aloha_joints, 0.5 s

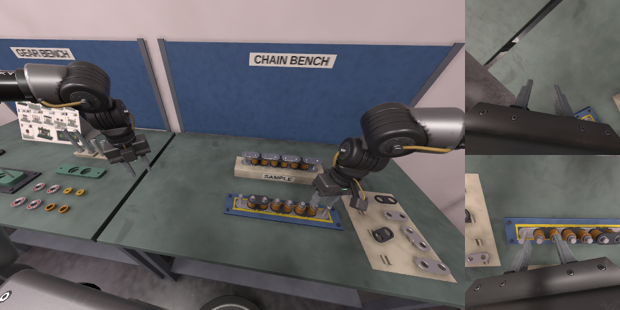R joints 112 33 -109 120 -71 12 -21, 461 -207 120, 1 6 -100, -31 95 5, 46. L joints 135 55 -131 121 -76 19 11, 430 404 171, 0 0 -100, 68 -73 0, 39. Torso joints 708. Base. Camera 133 17 563, 74 15 -66, 20 -98 0
[2.358, 0.967, -2.289, 2.105, -1.327, 0.338, 0.200, 0.36, 1.949, 0.580, -1.907, 2.100, -1.245, 0.205, -0.374, 0.42, 0.708, 0.000, 0.000, 0.000]

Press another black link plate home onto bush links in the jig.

[2.361, 0.967, -2.288, 2.106, -1.329, 0.340, 0.201, 0.36, 1.955, 0.787, -1.934, 2.146, -1.248, 0.171, -0.161, 0.42, 0.708, 0.000, 0.000, 0.000]
